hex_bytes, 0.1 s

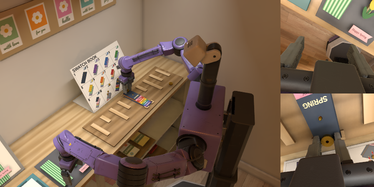R -89 1098 1335, 0 100 0, -68 0 -74, 31. L -296 1026 676, 0 100 0, 28 0 96, 94. Camera 1150, 0 65 76, 100 0 0

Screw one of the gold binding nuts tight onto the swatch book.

8008008007FC7FB72CACD800800800800800800000
